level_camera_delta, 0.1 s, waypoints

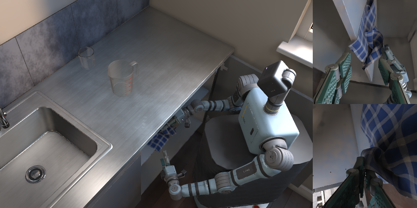R 94 1485 1015, -83 41 -38, 37 91 17, 2. L 106 1525 846, -20 22 95, -5 -97 22, 50. Camera 2090, 3 78 62, 100 -4 0

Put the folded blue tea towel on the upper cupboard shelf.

R500500501500500500498 L500504502500500501500
